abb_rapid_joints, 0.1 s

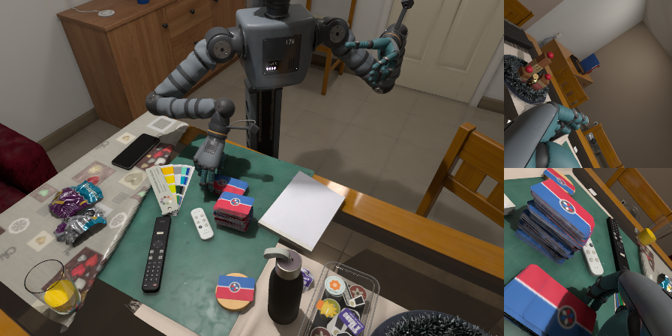R joints 7 56 -25 139 16 -104 77, 348 -274 32, -3 -7 -100, 82 -57 2, 57, tips 15 9 124, 24 80 126, 6 81 125, -10 40 64, -21 39 58. L joints 16 45 26 141 88 -61 97, 365 130 392, 15 -99 6, -99 -14 10, 96, tips 15 12 123, 21 -106 124, 4 -106 125, -13 -107 122, -28 -104 102. Torso joints 665. Camera 1088 -322 789, -70 16 -70, 23 97 -1
T_ROB_R: MoveAbsJ [6.6,56.3,-25.0,138.9,15.9,-104.1,77.4], vmax, fine, tool0;
T_ROB_R: g_MoveTo 56.5;
T_ROB_R: Set_thumb [15.1,9.3,124.4];
T_ROB_R: Set_index [23.9,80.5,125.7];
T_ROB_R: Set_middle [6.2,81.2,125.4];
T_ROB_R: Set_ring [-9.7,40.4,63.7];
T_ROB_R: Set_little [-21.4,39.4,57.6];
T_ROB_L: MoveAbsJ [16.1,44.8,26.0,140.9,87.6,-61.2,97.3], vmax, fine, tool0;
T_ROB_L: g_MoveTo 96.0;
T_ROB_L: Set_thumb [15.0,12.0,123.1];
T_ROB_L: Set_index [21.1,-105.6,124.2];
T_ROB_L: Set_middle [4.0,-106.2,125.3];
T_ROB_L: Set_ring [-12.6,-106.9,121.5];
T_ROB_L: Set_little [-28.2,-104.4,102.2];
Set_torso [665.4];

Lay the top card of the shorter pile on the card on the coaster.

T_ROB_R: g_MoveTo 52.8;
T_ROB_R: Set_thumb [15.1,11.4,124.4];
T_ROB_R: Set_index [23.8,79.0,125.7];
T_ROB_R: Set_middle [6.2,80.9,125.4];
T_ROB_R: Set_ring [-9.8,40.5,63.8];
T_ROB_R: Set_little [-21.2,39.4,57.2];
